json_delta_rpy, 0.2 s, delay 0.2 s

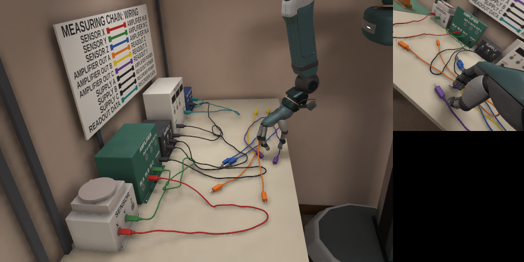R 416 236 47, -5 20 -98, 97 25 0, 28, tips 15 26 124, 24 69 125, 7 68 125. Base. Camera 353 1159 567, 31 -84 -44, -95 -30 -9

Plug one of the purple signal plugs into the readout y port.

{"arm": {"position": {"x": -4.3, "y": 15.3, "z": -7.4}, "rotation": {"roll": -0.1, "pitch": 0.0, "yaw": 2.0}, "grip": 0.31, "index": {"index_x": -0.1, "index_y": 1.6, "index_z": 0.0}, "middle": {"middle_x": 0.0, "middle_y": 1.0, "middle_z": 0.0}}}
